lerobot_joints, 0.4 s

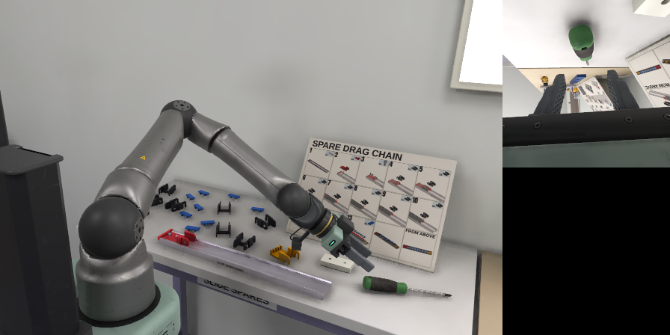R joints -22 68 -74 125 -42 -26 -71, 436 -397 80, 27 -76 -59, 95 33 1, 52. Torso joints 530. Base. Camera -469 -567 603, 83 45 -32, 48 -88 2
{"j1.pos": -22.3, "j2.pos": 68.2, "j3.pos": -73.7, "j4.pos": 125.3, "j5.pos": -42.1, "j6.pos": -25.5, "j7.pos": -71.2, "grip.pos": 47, "t1.pos": 529.7, "forward.pos": 0.0, "left.pos": 0.0, "turn_left.pos": 0.0}

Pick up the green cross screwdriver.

{"j1.pos": -19.2, "j2.pos": 75.7, "j3.pos": -72.3, "j4.pos": 122.1, "j5.pos": -35.8, "j6.pos": -28.8, "j7.pos": -71.9, "grip.pos": 47, "t1.pos": 529.8, "forward.pos": 0.0, "left.pos": 0.2, "turn_left.pos": 0.0}
